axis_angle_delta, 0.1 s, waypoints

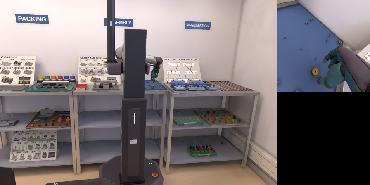R 481 -264 67, 0 0 -100, 100 3 0, 26, tips 15 18 124, 15 75 125, 6 43 74, -10 40 66, -21 40 59. Base. Camera -1489 189 472, 96 -15 -25, -15 -99 3

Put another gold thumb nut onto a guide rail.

position: 0.0 -0.1 -3.5; rotation: -0.65 0.72 -0.26 0.4; thumb: 0.0 0.0 0.0; index: 0.0 -0.1 0.0; middle: 0.0 0.1 0.0; ring: 0.0 0.1 -0.1; little: 0.0 0.0 -0.1
base: 0.0 0.0 0.0
